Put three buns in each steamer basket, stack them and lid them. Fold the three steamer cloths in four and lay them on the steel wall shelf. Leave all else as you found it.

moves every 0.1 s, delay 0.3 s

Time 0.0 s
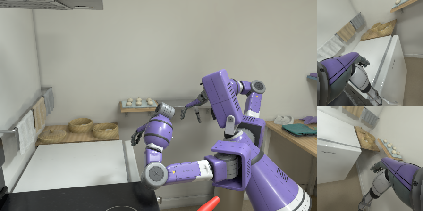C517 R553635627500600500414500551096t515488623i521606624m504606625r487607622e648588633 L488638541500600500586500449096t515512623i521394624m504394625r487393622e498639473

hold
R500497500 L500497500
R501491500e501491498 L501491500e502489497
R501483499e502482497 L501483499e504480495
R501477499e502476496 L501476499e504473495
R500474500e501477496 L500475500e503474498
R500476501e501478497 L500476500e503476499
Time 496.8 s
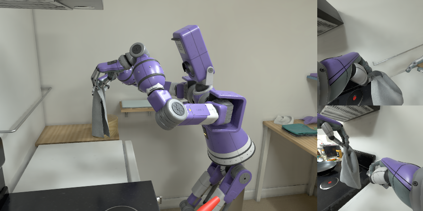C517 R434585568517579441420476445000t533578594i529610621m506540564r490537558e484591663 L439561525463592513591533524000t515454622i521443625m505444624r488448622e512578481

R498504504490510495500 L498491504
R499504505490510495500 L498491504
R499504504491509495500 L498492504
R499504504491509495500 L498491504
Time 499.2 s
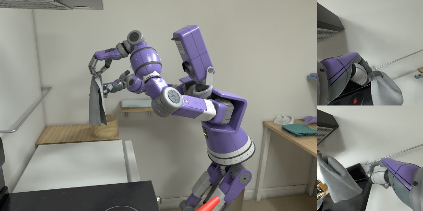C517 R431589573499545411401485493000t533575598i528610621m506539566r490537559e494601676 L436550529463592513591533526000t515454622i521443625m505444624r488448622e509569490

Rt493477495
Rm500510499r500520499
Rt499496499r500507498
Rm500502500
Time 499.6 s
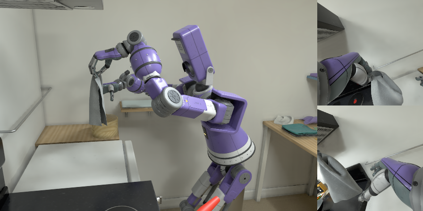C517 R431589573499545411401485493089t519497626i521606624m504596626r488584624e494601676 L436550529463592513591533526000t515454622i521443625m505444624r488448622e509569490

hold
Rr500501500
hold
hold
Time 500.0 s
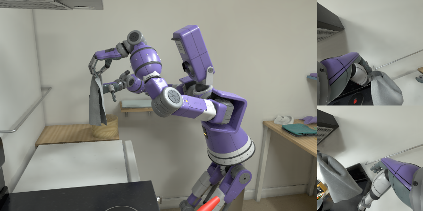C517 R431589573499545411401485493096t515487623i521606624m504606625r488606621e494601676 L436550529463592513591533526000t515454622i521443625m505444624r488448622e509569490

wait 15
R499503498499499500500t500501500r500499500
R498506496497498499500r500498500
R497510494495497497500t500506502i500496501m500497500
R497513493493496497500t500502501i500498501r500498500e500506497
R497517490491494496500
R496519487490494495500i500499500m500498500r500498500
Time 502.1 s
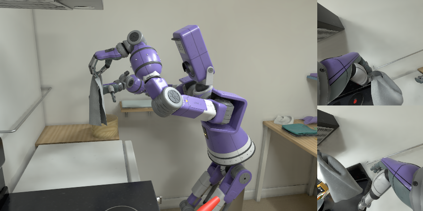C517 R431590572501543410401486492096t515489623i521606624m504606625r488606622e494602676 L436550529463592513591533526000t515454622i521443625m505444624r488448622e509569490

R495523485489493495500
R495520486488493495500t500502501i500498501m500498500r500498500
R495521486488493495500t500504501i500497501m500499500
R495520486489494495500t500502500i500497500m500498500r500498500
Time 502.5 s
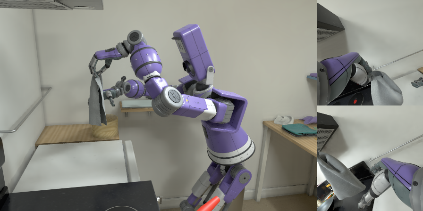C517 R430596568510532406401491486096t515491624i521603625m504603625r488604622e493606674 L436550530463592512591533526000t515454622i521443625m505444624r488448622e509569489

R495521486489494495500t500503501i500498500m500499500r500498500
R496520486489494495500t500508502i500497501m500498500r500497500
R496521486489493495500t500501500i500501500m501500500
R496520486488493495500t500503500i500496500m500498500r500497500
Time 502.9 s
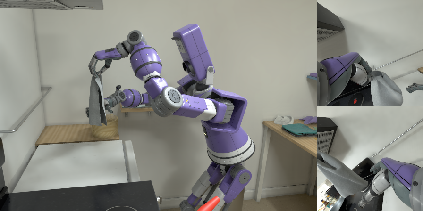C517 R429604562522516404403496477092t515493625i521599626m504602625r488602622e492617667 L436550529463592512591533526000t515454622i521443625m505444624r488448622e509569489

R497519485488493495500t500495498i500501499m500498500
R498517483489494495500t500499500i500501500m500499500r500498500
R500513483489494495500t500506501i500497501m500497500
R501508483488494495500t500501500i500498500m500498500r500499500
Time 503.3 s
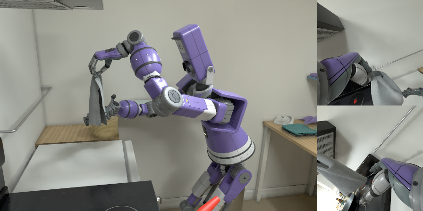C517 R428612556532498405405499468086t515497625i521598626m504600625r488599622e493631654 L436550529463592512591533526000t515454622i521443625m505444624r488448622e509568489

R501505482488494495500t500501500i500499500m500499500r500499500
R501502481489495495500t500509500i500496500m500497500r500498500
R502501481489495494500t500501499i500499499
R503502481489495494500t500503500i500499500r500498500
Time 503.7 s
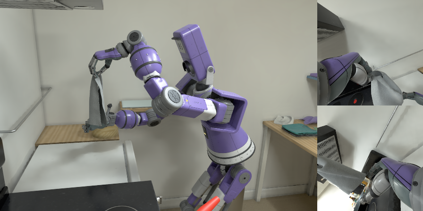C517 R428617550539480410408500460081t515500626i521595626m504597625r488597621e494640640 L436550529463592512591533526000t515454622i521443625m505444624r488448622e509568489

R504501482488494494500t500495499i500502499e500504474
R505499482488494495500t500501500i500499500m500499500r500498500
R505495482490495495500t500506500i500496500m500498500
R507490481491496495500t500499500i500501500m500499500
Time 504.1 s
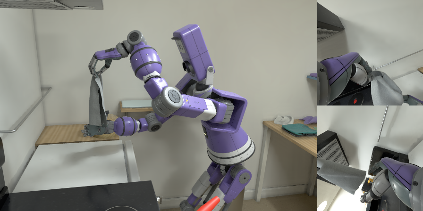C517 R429617542544463418412501453077t515502625i521594626m504595625r488595621e495643628 L436550529463592512591533526000t515454622i521443625m505444624r488448622e509568489

R508487482493497496500t500502500i500498500m500498500
R509485482494498496500t500497499i500500499m500499500
R510484483496499497500t500502500i500498500
R511485484t500498500i500501500
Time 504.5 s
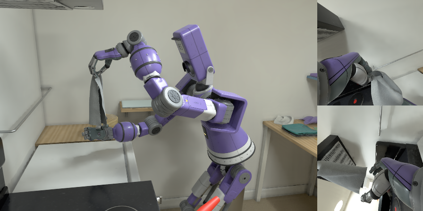C517 R432614535546448428416500446073t515505625i521592626m504593625r488593621e495643618 L436550529463592513591533526000t515454622i521443625m505444624r488448622e509569490

R509487486499500500500
R508489488
R506492491
R504494493i500499500
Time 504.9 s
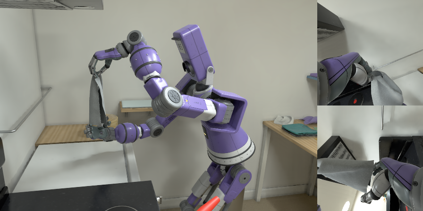C517 R436608528545442432417500444074t515504625i521592625m504592625r488593621e497644614 L436550529463592513591533526000t515454622i521443625m505444624r488448622e509569490

hold
R501498499
hold
R500500500
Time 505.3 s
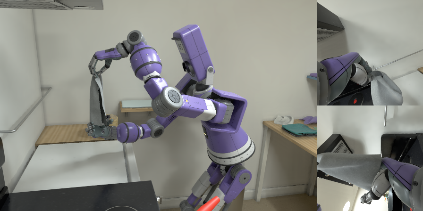C517 R439604524545441433417500445075t515502625i521592625m504592625r488593621e498645612 L436550529463592513591533526000t515454622i521443625m505444624r488448622e509569490

hold
hold
hold
hold
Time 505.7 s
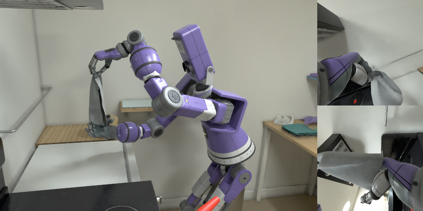C517 R439604524545441433417500444075t515502625i521592625m504592625r488593621e498645612 L436550529463592513591533526000t515454622i521443625m505444624r488448622e509569490

hold
hold
hold
hold
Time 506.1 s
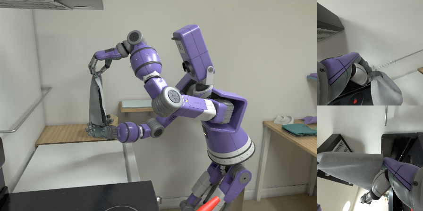C517 R439604524545441433417500444075t515502625i521592625m504592625r488593621e498645612 L436550529463592513591533526000t515454622i521443625m505444624r488448622e509569490

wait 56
Rt500502500i500496500m500496500r500496500
Rt500503500m500495500r500495500
hold
Rt500503500
Rt500499500r500497500
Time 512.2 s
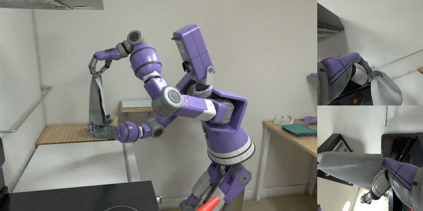C517 R439604524545441433417500444072t515503625i521589625m504590625r488591621e498645612 L436550529463592513591533526000t515454622i521443625m505444624r488448622e509569490

Rt500504500i500496500m500498500r500494500
Rt500501500i500499500m500499500r499500500
Rt500503500i500498500m500499500r500498500
Rt500498500
Rt500503500i500497500m500496500
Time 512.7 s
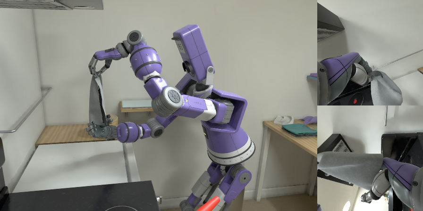C517 R439604524545441433417500444065t515506625i521586625m504587625r488584621e498645612 L436550529463592513591533526000t515454622i521443625m505444624r488448622e509569490

Ri500497500
Rr500499500
Rt500503500
Rt500504500i500497500m500498500r500494500
Rt500499500i500499500m499500500r500497500
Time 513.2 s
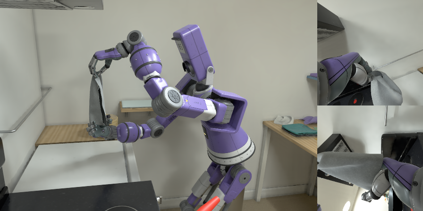C517 R439604524545441433417500444059t515509625i521583625m504583625r488584621e498645612 L436550529463592513591533526000t515454622i521443625m505444624r488448622e509569490

Rt500500499i500501500m500501500r500501500
Rt500503500i500497500m500496500r500499500
Rt500504500
Rt500501500i500499500m500499500r500496500
Rt500507499i500496499m500499499r500495500
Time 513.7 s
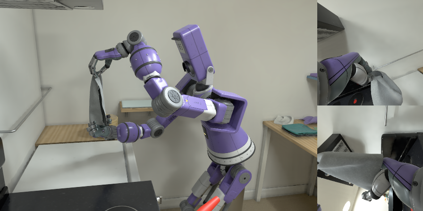C517 R439604524545441433417500444057t515510625i521582625m504582625r488580621e498645612 L436550529463592513591533526000t515454622i521443625m505444624r488448622e509569490

Rt500503500i500496500m500496500r500497500
Rt500504500i500495500r500496500
Rt500503500i500497500m500496500
Rt500505500i500498500m500499500r500496500
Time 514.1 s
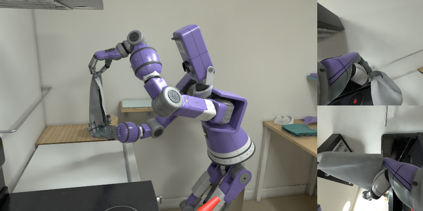C517 R439604524545441433417500444050t515514624i521579625m504579625r488577622e498645612 L436550529463592513591533526000t515454622i521443625m505444624r488448622e509569490

Rt499500500i501500500r500499500
Rt500502500i500499500m500499500r500498500
Rt500507499i500495500m500497500r500496500
Rt500503500i500497500r500497500
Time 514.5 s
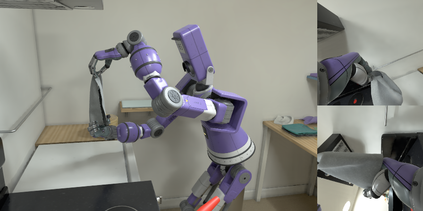C517 R439604524545441433417500444040t516520624i521574625m504575625r488573622e498645612 L436550529463592513591533526000t515454622i521443625m505444624r488448622e509569490

Rt500504500i500496500m500495500
Rt500504500m500498500r500497500
Rt500499500i500500501r499500500
Rt500502500i500498500m500499500r500497500
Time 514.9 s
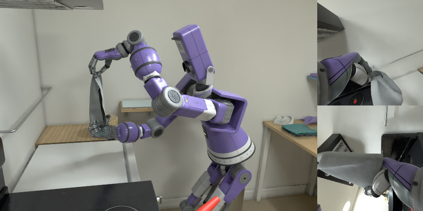C517 R439604524545441433417500444032t515524624i521570625m504572625r488569622e498645612 L436550529463592513591533526000t515454622i521443625m505444624r488448622e509569490

Rt499499500i500499500r500499500
Rr500501500
Rt500503500i500496500m500497500r500497500
Rt500504500m500495500r500497500
Rt500504500i500495500r500495500
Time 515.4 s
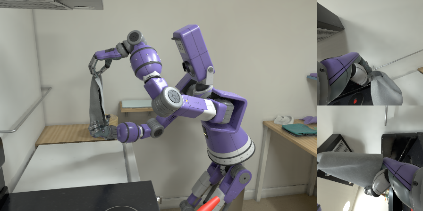C517 R439604524545441433417500444028t515526624i521568625m504569625r488567622e498645612 L436550529463592513591533526000t515454622i521443625m505444624r488448622e509569490

Rt500504500i500494500m500495500r500495500
Rt500504500m500495500r500495500
Ri500494500m500495500r500495500
Rt500504500i500494500m500495500r500495500
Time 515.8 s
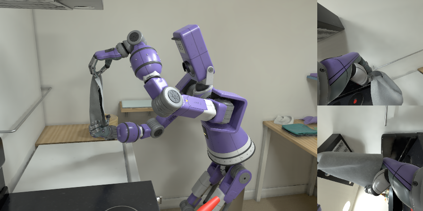C517 R439604524545441433417500444019t515529624i521563626m504564625r488563622e498645612 L436550529463592513591533526000t515454622i521443625m505444624r488448622e509569490

Rt500504500i500494500m500495500r500495500
Rt500504500i500494500m500495500r500495500
Rt500504500i500494499m500495500r500495500
Rt500504500i500493498m500495500r500495500
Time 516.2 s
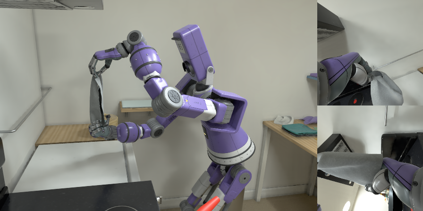C517 R439604524545441433417500444008t515534624i521556626m504558625r488557622e498645612 L436550529463592513591533526000t515454622i521443625m505444624r488448622e509569490

Rt500504500m500495500r500495500
Rt500505500m500495500r500495500
Rt500506500m500495500
Rt500507499
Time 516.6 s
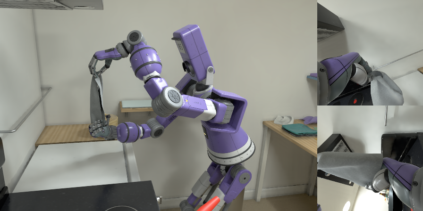C517 R439604524545441433417500444000t515537625i521550625m504552626r488551622e498645612 L436550529463592513591533526000t515454622i521443625m505444624r488448622e509569490

Ri499498500m500498499
Rt502515495i499493498m500495497
Rt503523491i498488495m501493496
Rt503526489i498486494m501492495
hold
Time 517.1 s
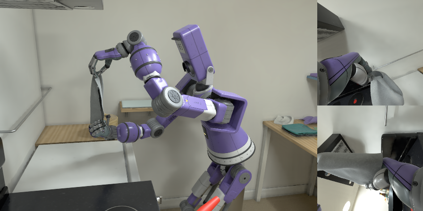C517 R439604524545441433417500444000t514538626i521551626m504549627r488547622e498645612 L436550529463592513591533526000t515454622i521443625m505444624r488448622e509569490

Rt504524490
hold
hold
hold
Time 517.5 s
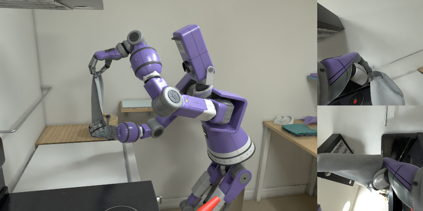C517 R439604524545441433417500444000t512541625i517551625m504548625r488547622e498645612 L436550529463592513591533526000t515454622i521443625m505444624r488448622e509569490

hold
hold
hold
hold
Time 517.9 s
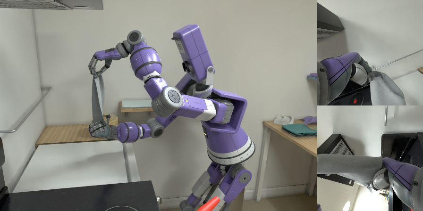C517 R439604524545441433417500444000t512541625i517551625m504548625r488547622e498645612 L436550529463592512591533526000t515454622i521443625m505444624r488448622e509569490

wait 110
Lm500504499
hold
hold
Lm500504498
hold
hold
hold
hold
hold
hold
hold
hold
hold
hold
hold
hold
hold
hold
hold
hold
hold
hold
hold
hold
hold
hold
hold
hold
hold
hold
hold
hold
hold
hold
hold
hold
hold
hold
hold
hold
hold
hold
hold
hold
hold
hold
hold
hold
hold
hold
hold
hold
hold
hold
hold
hold
hold
hold
hold
hold
hold
hold
hold
hold
hold
hold
hold
hold
hold
hold
hold
hold
hold
hold
hold
hold
hold
hold
hold
hold
R497500501501501501500 L501501500499500501500
R494501501501502503500 L501501501499501503500
R491501503501504505500 L501502501499502504500
R489500503501506506500 L501503501499503504500
R485499505502508508500 L502503502498503506500
R481499506503509510500 L502503503497504507500
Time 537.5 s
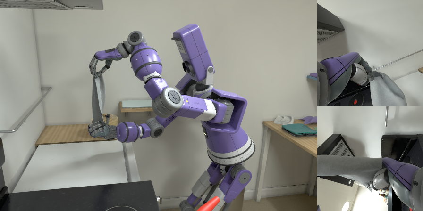C517 R438604524545443432416499446000t512541625i517551625m504548625r488547622e497644612 L436550530461591512590535525000t515455622i520443625m504445624r488448622e509569489

R480499508503509510500 L502505502497504507500
R480499507503509510500 L502505502497504507500
R481499508503510511500m501493497 L503505502497504508500
R483496509502510511500 L503504502497504508500
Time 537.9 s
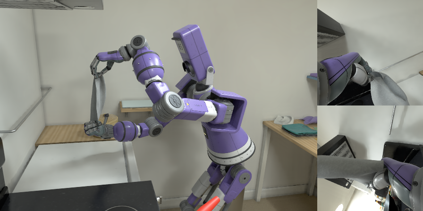C517 R432604526544450426412490454000t512541625i517551625m504548625r488547622e495641610 L436551530454588511588543520000t515455622i520443625m504445624r488448622e510573486

R483496511502510510500 L503504503497505508500e506509489
R483496511503509510500e491490503 L502503502497505507500
R483496511503510511500e491487503 L502504502497504507500
R484492511503510511500e492486500 L503503502498504508500
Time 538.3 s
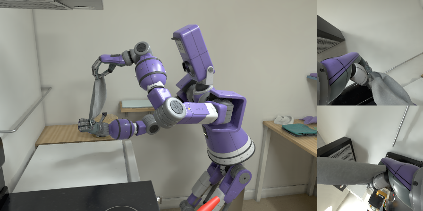C517 R424604529541459419409477466000t513541625i518551625m504548625r488547622e492637608 L437553531446583509584553513000t515455622i520443625m504445624r488448622e512578482

R485496512503510510500e495492501 L502507502497504507500
R487494514503509510500 L503505502497504507500
R488493515502509510500 L503504502497504507500
R488493516502510510500 L503505502498505508500
